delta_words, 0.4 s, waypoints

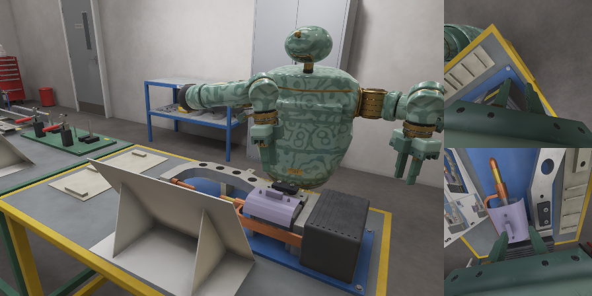R 142 331 739, 15 98 -10, 52 1 86, 42. L 501 341 690, 0 100 0, 19 0 -98, 30. Base. Camera 545, 1 36 93, 100 -2 0

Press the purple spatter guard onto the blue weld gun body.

R left 1 up 36 away 54 tipaway 0 L right 0
